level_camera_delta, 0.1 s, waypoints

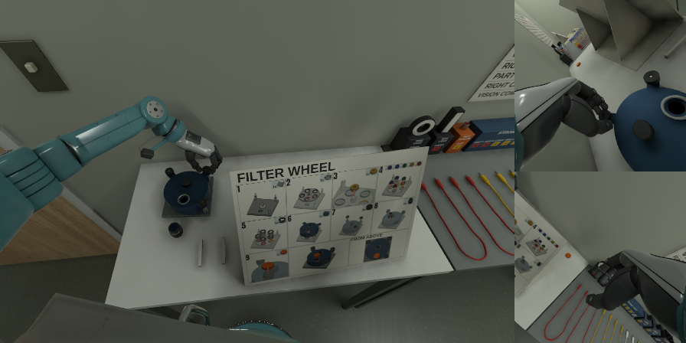R 507 278 260, 0 100 0, -21 0 98, 34, tips 15 22 125, 24 72 125, 6 71 125. L -155 550 439, 0 100 0, -100 0 -3, 21, tips 15 -28 124, 24 -63 126, 7 -64 125. Base. Head 10 52. Camera 621, 0 79 61, 100 0 0

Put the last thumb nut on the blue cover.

R499500500500500500500t500500500i500500500m500500500 L498501500500446501505t500503500i500497500m500497500 B500500500 E498500
